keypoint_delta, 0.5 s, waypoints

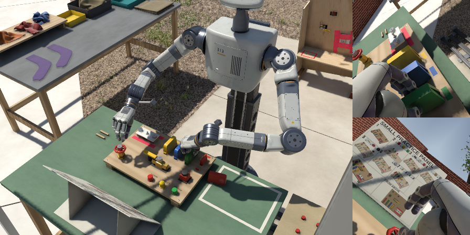R -265 1008 1041, -18 87 -47, -31 -50 -81, 30, tips 15 25 125, 24 69 125, 6 69 125, -10 40 66, -22 39 60. L 39 1088 1013, 1 100 6, 83 2 -56, 16, tips 15 -32 124, 23 -62 126, 6 -62 125, -10 -42 56, -22 -41 51. Base. Camera 2013, -2 65 76, 100 3 0

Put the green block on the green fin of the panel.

R500500500t500500500i500500500m500501500r500500500l501500500 L500500500519501488482500513t500512500i500488500m500489500r501502505l501503504 B500500500
